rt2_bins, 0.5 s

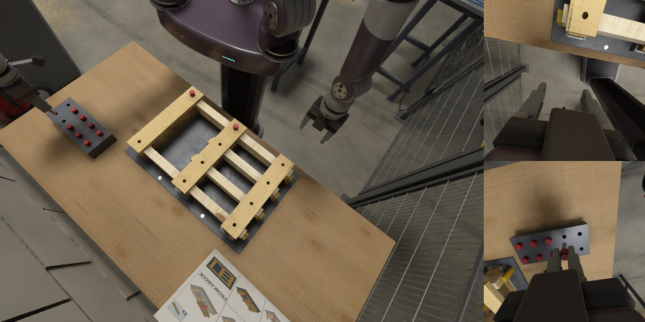R 523 -380 142, 0 0 -100, -21 -98 0, 16. L 188 403 156, 0 0 -100, -20 -98 0, 69. Base. Camera 616 317 768, -34 -10 -93, -46 88 7

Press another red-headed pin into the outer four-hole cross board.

0 127 127 128 128 128 128 254 127 126 129 128 128 128 67 131 133 132
